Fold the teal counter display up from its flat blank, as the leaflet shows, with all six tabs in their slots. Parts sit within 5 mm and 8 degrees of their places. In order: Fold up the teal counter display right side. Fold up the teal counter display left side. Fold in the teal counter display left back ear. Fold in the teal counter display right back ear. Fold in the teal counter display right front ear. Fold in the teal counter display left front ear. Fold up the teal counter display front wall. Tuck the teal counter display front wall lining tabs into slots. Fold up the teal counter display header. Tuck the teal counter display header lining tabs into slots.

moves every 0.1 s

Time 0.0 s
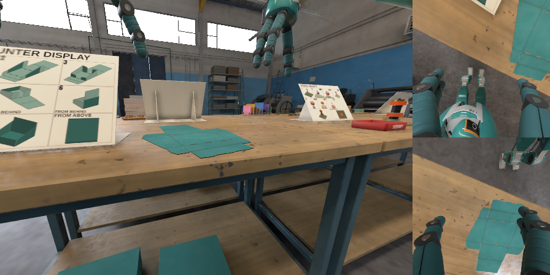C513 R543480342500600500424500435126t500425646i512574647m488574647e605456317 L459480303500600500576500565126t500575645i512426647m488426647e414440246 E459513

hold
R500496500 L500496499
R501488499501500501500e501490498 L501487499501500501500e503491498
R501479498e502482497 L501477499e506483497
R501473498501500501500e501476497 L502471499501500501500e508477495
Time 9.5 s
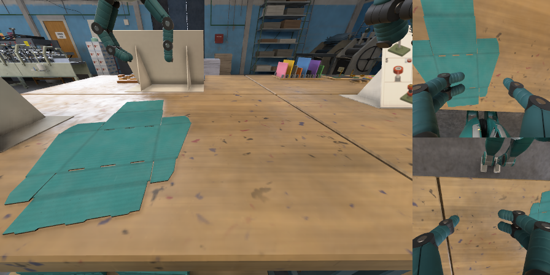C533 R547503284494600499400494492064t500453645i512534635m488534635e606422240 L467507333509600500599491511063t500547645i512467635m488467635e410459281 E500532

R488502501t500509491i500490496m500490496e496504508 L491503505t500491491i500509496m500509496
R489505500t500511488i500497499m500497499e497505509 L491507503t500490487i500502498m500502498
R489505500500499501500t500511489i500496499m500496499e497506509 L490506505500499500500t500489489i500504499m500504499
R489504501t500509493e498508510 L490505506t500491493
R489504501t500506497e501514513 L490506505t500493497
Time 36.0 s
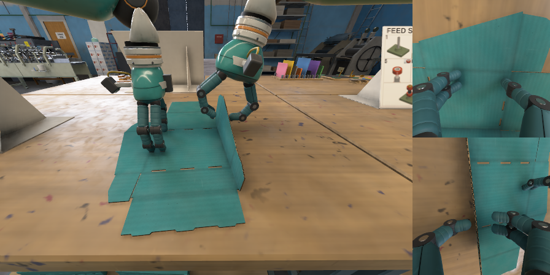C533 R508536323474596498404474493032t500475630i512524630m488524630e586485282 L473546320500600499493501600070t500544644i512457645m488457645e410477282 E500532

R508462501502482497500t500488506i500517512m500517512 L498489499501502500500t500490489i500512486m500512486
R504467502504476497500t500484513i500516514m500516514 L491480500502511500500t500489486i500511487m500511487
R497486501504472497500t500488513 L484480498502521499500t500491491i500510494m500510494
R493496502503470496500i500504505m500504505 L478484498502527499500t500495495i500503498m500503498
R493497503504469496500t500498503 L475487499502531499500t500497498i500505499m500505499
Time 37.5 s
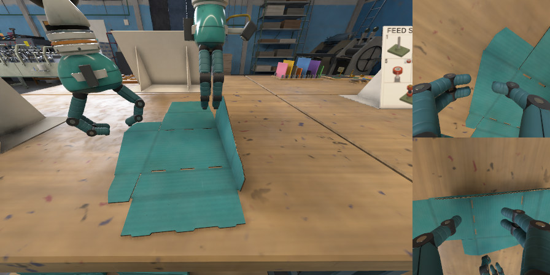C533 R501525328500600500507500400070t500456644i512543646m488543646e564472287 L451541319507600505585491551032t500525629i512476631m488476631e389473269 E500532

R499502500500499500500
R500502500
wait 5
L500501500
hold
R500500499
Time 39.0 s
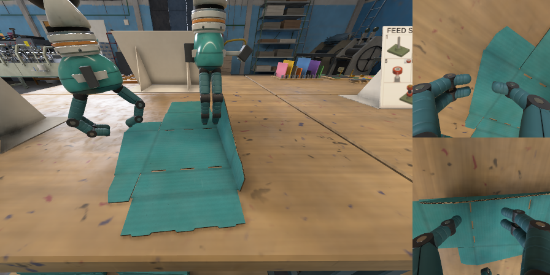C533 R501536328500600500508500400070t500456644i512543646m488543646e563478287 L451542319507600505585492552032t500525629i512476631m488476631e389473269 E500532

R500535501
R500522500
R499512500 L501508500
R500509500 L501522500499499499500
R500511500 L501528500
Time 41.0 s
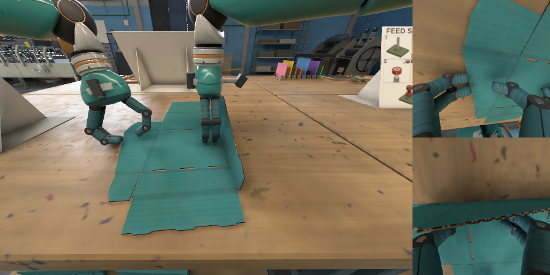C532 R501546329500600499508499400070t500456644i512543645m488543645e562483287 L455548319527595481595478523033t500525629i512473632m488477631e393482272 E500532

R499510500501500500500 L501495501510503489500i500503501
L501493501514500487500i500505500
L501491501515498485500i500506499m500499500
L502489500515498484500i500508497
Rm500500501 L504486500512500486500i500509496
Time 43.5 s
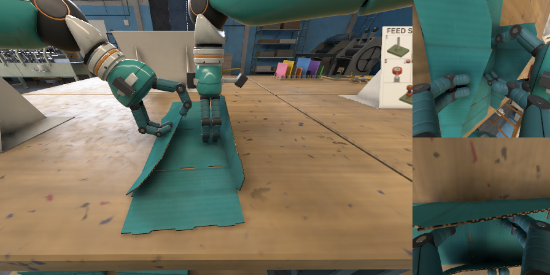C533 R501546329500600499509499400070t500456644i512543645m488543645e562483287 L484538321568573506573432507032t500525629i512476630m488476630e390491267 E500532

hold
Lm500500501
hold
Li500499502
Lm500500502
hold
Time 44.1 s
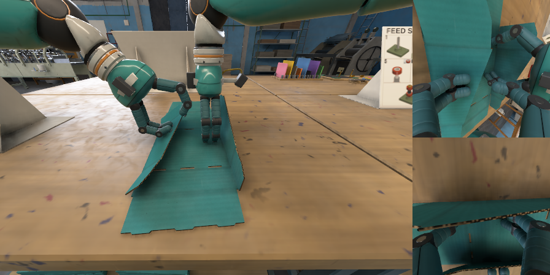C532 R501546329500600499509499400070t500456644i512543645m488543645e562483287 L484538321568573506573432507032t500525629i512476630m488476630e390491268 E500532

Ri500500501 Li500500502
hold
hold
L503503501
hold
Lm500499501
hold
Ri500500502
Rt500501501
hold
Rm500501501
Rt500501500m500501501
Ri500500501
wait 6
Rt500501499
hold
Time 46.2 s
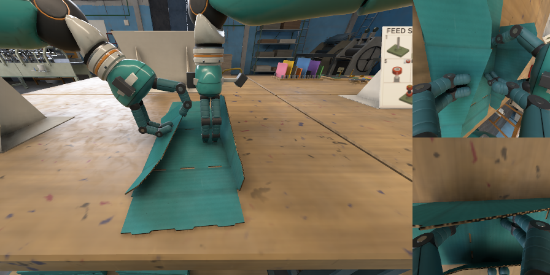C533 R501546329500600499509499400069t500456644i512543646m488543645e562483287 L484538321568573506573432507032t500525629i512476631m488476631e390491268 E500532

Ri500499500
Ri500500501 Lm500499502
Rt500499500i500500501 Li500500501
Rt500499501i500500501m500502501
hold
Ri500501500
hold
Rt500498500
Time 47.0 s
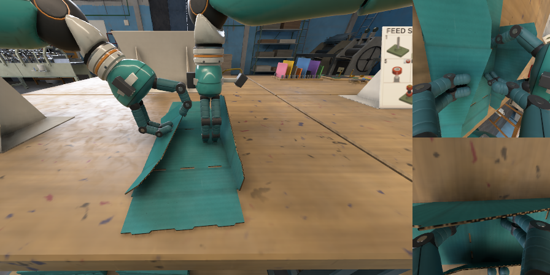C532 R501546329500600499509499400069t500457644i512543645m488543645e562483287 L484538321568573506573432507032t500525629i512476631m488476631e390491268 E500532

hold
hold
Rm500502501
Lm500498501
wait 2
Rt500497501
Rm500503501 Lm500499501
hold
Rt500497500
Li500501500
Ri500501501
Rt500497500 L501502501
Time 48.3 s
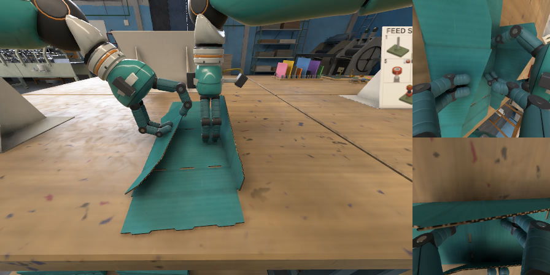C533 R501546329500600500509500400070t500456644i512543645m488543645e562483287 L484538321568573506573432507032t500525629i512476630m488476630e390491268 E500532

L494498500500500502500
L487494499499500506500
L483494499498500513500
L481496500498500519500m500499501
L483501500498501523500
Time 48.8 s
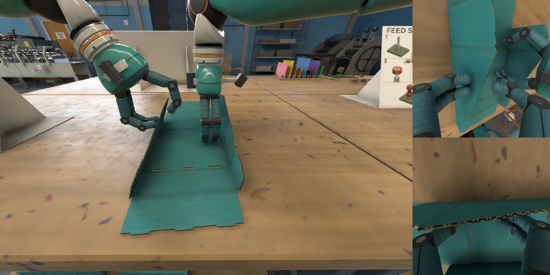C533 R501546329500600499509499400071t500455644i512543645m488543645e562483287 L476536320550587504586450508032t500525629i512477631m488475632e389483269 E500532

L485506499497501526500
L483511499497500527500i500499500m500501499
L481514500498500526500
L488511500498500522500
L497505501498500518500
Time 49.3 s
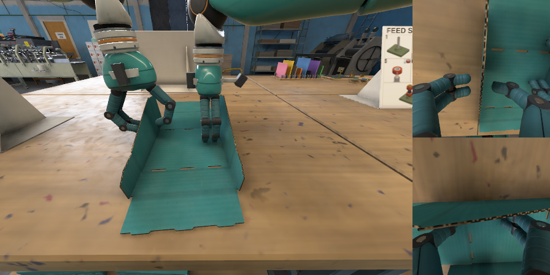C533 R501546329500600499509499400071t500455644i512543645m488543645e562483287 L468541319510600501599490509032t500525629i512476631m488476631e401475277 E500532

L501501501499500511500
L501501501
Rt500498500
hold
Ri500500501
Ri500500502
R499497499t500499501 Lt500495500i500505500m500505500
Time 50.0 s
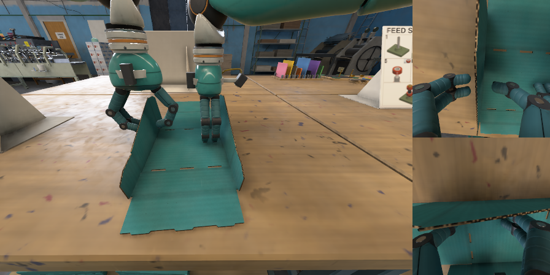C533 R501546329500600499509499400071t500455644i512543645m488543645e562483287 L468541319500600500600500509032t500525629i512476631m488476631e405473280 E500532

R499473499
R500449500t500501500m500500501 Li500505500m500505500
R501440499t500502500i500500499m500498500 Lt500497500i500505500m500505500
R513456494500509500500m500498499 Li500505500m500505500
R535479488499523500500e538488495 Lt500498500i500505500m500505500
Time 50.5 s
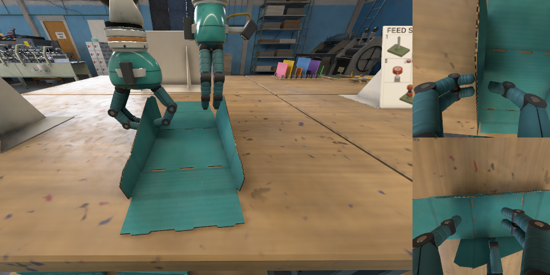C533 R501525328500600501507501400071t500455645i512543646m488544646e566472287 L468540319500600500600500509020t500520629i512482631m488482631e405473280 E500532

R552495483499533500500i500500499e554496491 Lt500497500i500505500m500505500
R556498481499536500500 Lt500496500i500505500m500505500
R543499485499528500500 Lt500496500i500505500m500505500
R520500493499513500500 Lt500496500i500505500m500505500
Lt500496500i500505500m500505500
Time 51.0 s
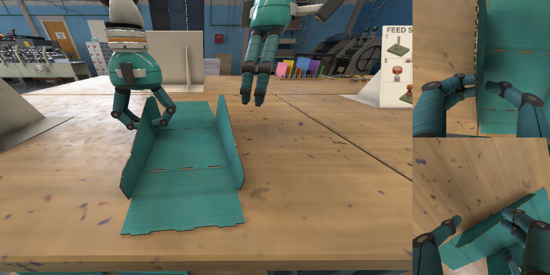C533 R525521320500600501455501411070t500456645i512543645m488543645e589471282 L468541319500600500600500509007t500515630i512490631m488490631e405473280 E500532

Lt500496500i500505500m500506500
Lt500496500i500505500
Lt500495500
Lt500500499i500501499m500501499
L500502499t500498498i500502498m500503498
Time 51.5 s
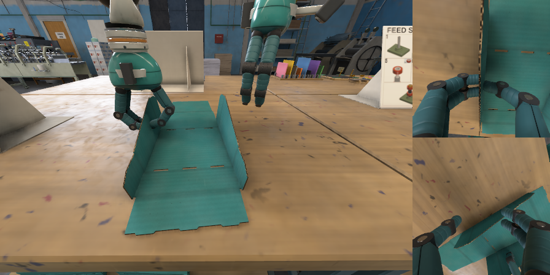C533 R525521320500600500455500411070t500456645i512543645m488543645e589471282 L468541319500600500600500509000t500511630i512494631m488494631e405473280 E500532

Lt500497497i500504497m500504497
Lt500495497
Li500504498m500504498
hold
R502500499500502500500 L501501499500499500500
R512500496500508500500 L507500495500496500500m500504498
R522499492500514500500 L514500490500492500500
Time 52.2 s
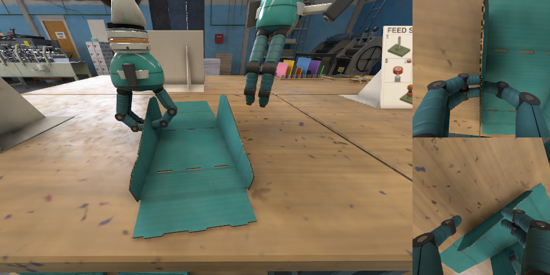C533 R527521319500600500450500413070t500456645i512543645m488543645e591471281 L469541318500600500599500511000t500510629i512495630m488495630e406473280 E500532

R528499491500518500500 L522500485500488500500
R529499490500519500500 L527500480499484500500e515498506
R528499490500518500500 L530501478499483500500
R528499490499518500500 L532500478500482500500
R528499491499518500500 L533501478500482500500
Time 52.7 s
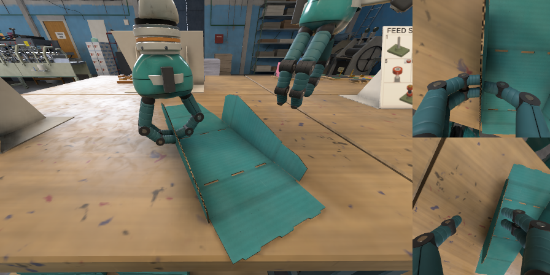C533 R544520313500600500422500438070t500456645i512543645m488543645e605470273 L486541306500600500590500543000t500510629i512495630m488495630e414474283 E500532

R527498491500518500500 L532500479500483500500
R527498491500518500500 L528500480500482500500
R528498491499518500500 L522500482500482500500
R527498491499518500500 L514500486499482500500
R527498490500518500500e519491480 L510500488499482500500
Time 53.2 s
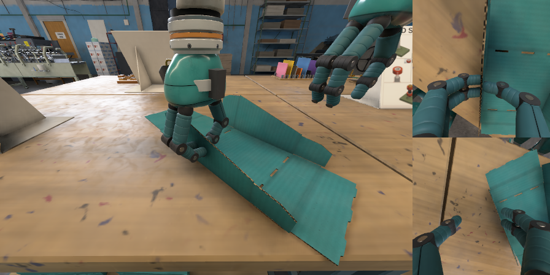C533 R558519309500600500406500465070t500456645i512543645m488543645e617468263 L497541298500600500574500568000t500511629i512495630m488495631e424475286 E500532

R527498490500518500500 L508500489500482500500
R526498491500518500500 L508500489500483500500
R526498490500518500500 L508500490500483500500
R525498491499516500500 L509501491500482500500
R516499494499510500500 L510500491500482500500
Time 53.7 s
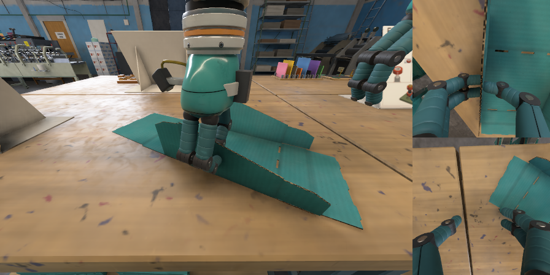C533 R573518303500600500400500500070t500456645i512543645m488543645e626464251 L502541291500600500544500590000t500511629i512495630m488495631e427476287 E500532

L511500492500483500500
L511500493500483500500
R500500501 L511501493499482500500
L511500494500482500500
L512500495500483500500
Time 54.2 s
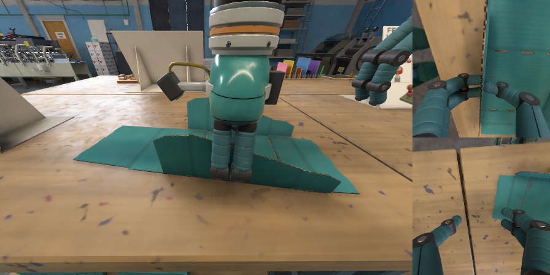C533 R574518303500600500400500501070t500456645i512543645m488543645e627464250 L509541287500600500512500599000t500510629i512495630m488495631e433477287 E500532

L510500497500486500500
L507501498500490500500
L503500499500495500500
hold
hold
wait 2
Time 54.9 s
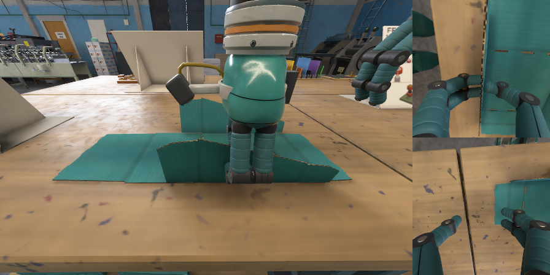C533 R574518303500600500400500501070t500456645i512543645m488543645e627464250 L511541287500600500499500600000t500510629i512495630m488495631e437477287 E500532

hold
L499500500
hold
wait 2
R477508504 Lt500498499i500502499m500502499
R454515508 Lt500501500i500501500m500501500
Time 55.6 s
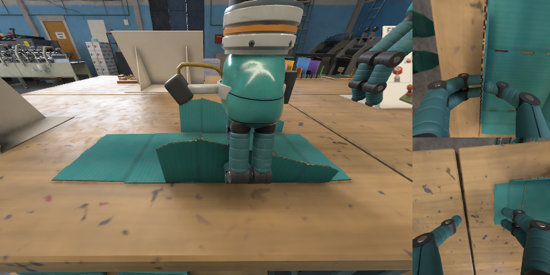C533 R570519304499600500400499501070t500456645i512543645m488543645e625465253 L511541287500600500500500600000t500511629i512495630m488495631e436477287 E500532

R444517510 L500500501t500502500i500498500m500498500
R448518510 L500496501t500503500i500497500m500497500
R467532506e478516521 L500478500t500503500i500496500m500496500
R486541502 L498462499500501500500t500507500i500490500m500490500
R497529500 L488464499503507499500t500514501i500484500m500484500
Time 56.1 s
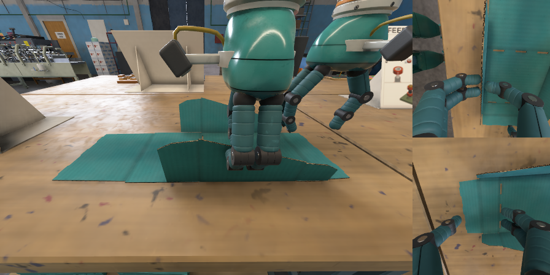C533 R549534308500600499400500501070t500456645i512543645m488543645e612475268 L511532287500600500500500600008t500516629i512491631m488491631e436472287 E500532

R500511499 L476476498506515498500t500520503i500482500m500479500
L464487497509522497500t500514500i500483500m500483500
L457496496511526497500t500507500i500488500m500489500
L455500496511528497500
L457499497511527497500e444495478
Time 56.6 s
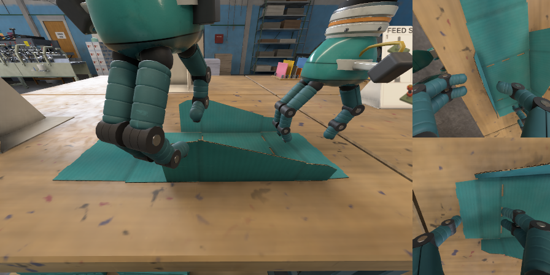C533 R549537307500600500400500501070t500456645i512543645m488543645e612476267 L491525285509598516540482590047t500533630i512469631m488469631e412467282 E500532

L473499498507516499500i500499500e465495484
L491500499502505500500t500500499
hold
hold
hold
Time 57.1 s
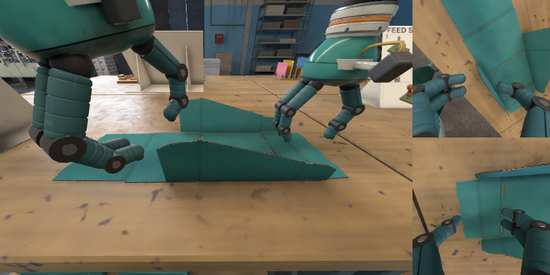C533 R549537307500600500400500501070t500456645i512543645m488543645e612476267 L484525285513597520552476582048t500533630i512468631m488468631e402466278 E500532

hold
R499499501
R499498501
hold
hold
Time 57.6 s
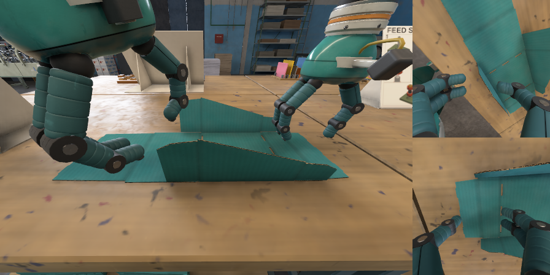C533 R548536308500600500400500501070t500456645i512543645m488543645e612476268 L484525285513597520552476582048t500533630i512468631m488468631e402466278 E500532

hold
R501516505500499500500 L501518502
R501530510 L501536504500499500500
R500528508500499500500 L502544504
R499514503 L502539503500499500500
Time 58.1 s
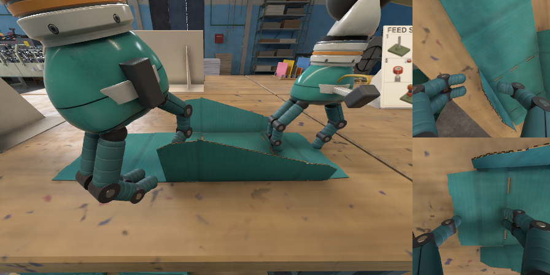C533 R548546310500600500400500500070t500456645i512543645m488543645e610481268 L485539286513597520551476583048t500533630i512468631m488468631e403474278 E500532

R500509500 L501527501
R501508499 L503514500
R501509499 L515506505
Rt500501499 L525501512e525501512
L518498518499503501500e517496508
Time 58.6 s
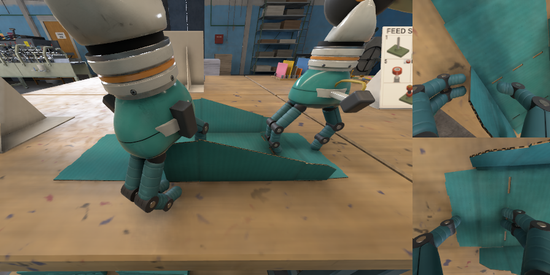C533 R548547311499600500400499499071t500455644i512542644m488543645e610482269 L492545290512597520551477583048t500533630i512468631m488468631e410480281 E500532

Ri500501501 L504499521497506502500e504494503
Rm500500501 L500499523496509502500
Rt500501501 L504500523495512503500
Rt500502501 L510499520495514504500
L512499516496514505500
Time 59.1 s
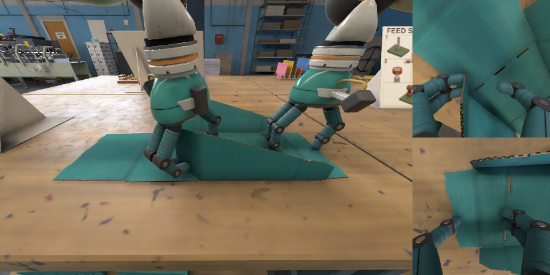C533 R548546311499600500400499499071t500455644i512542645m488543645e610482268 L494545300510599510567486573048t500533630i512467631m488468631e415478284 E500532

Ri500501501m500501501 L513500512497513503500i500501500
Rt500502501i500501502 L516499510499513501500
L517499508500511500500m500502499
Ri500502502m500501501 L518499506501508500500
L518500503501505499500m500503499
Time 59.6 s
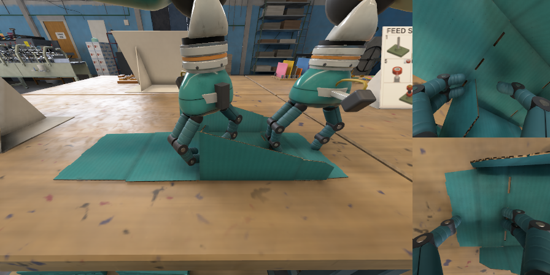C533 R548546311499600500400499500070t500455644i512542645m488543646e610482269 L503545304508599506582490557049t500533630i512468631m488466631e425478286 E500532

Rt500503500i500502501 L518500500500503499500m500503499
L517500497500502500500
L515500495500502500500m500503500
Ri500502501 L509500497m500502500
hold
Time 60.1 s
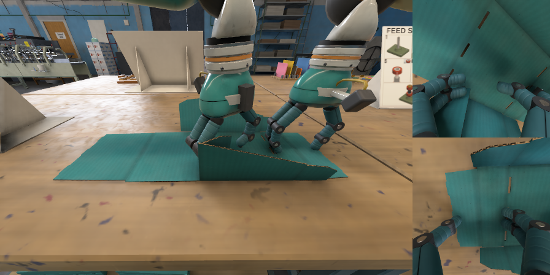C533 R548546311499600500400499499070t500456644i512543645m488543646e610482268 L510545302509599505584490554048t500533630i512468631m488469630e432479287 E500532

hold
L499500501
L491500504500499500500
L483500507500497500500m500499500
L479500505500497500500
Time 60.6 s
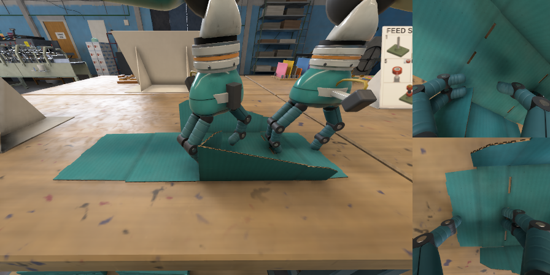C533 R548546311499600500400499499070t500456644i512543645m488543646e610482268 L507545304509599505583490555047t500533630i512468631m488470630e429478287 E500532

L479500501500496500500
Ri500502500 L481500498500493500500
L483501496500489501500
L486501495500489501500
L491501495500492500500
